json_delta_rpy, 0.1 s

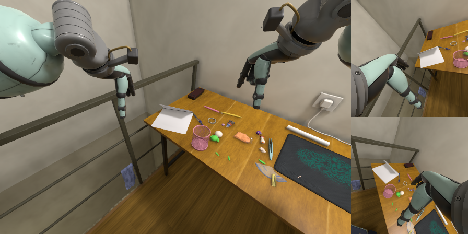R 459 -210 1109, -4 8 -100, 100 -7 -5, 72, tips 15 -12 123, 16 105 124, 6 44 74, -10 40 66. L 492 125 1066, 0 0 -100, -100 0 0, 96, tips 15 12 123, 21 -106 124, 4 -106 125, -13 -107 122. Camera 134 -4 1293, 78 -3 -63, -4 -100 0

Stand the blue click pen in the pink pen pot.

{"right": {"position": {"x": 2.6, "y": 5.8, "z": -2.9}, "rotation": {"roll": 2.2, "pitch": 1.1, "yaw": -1.8}}}
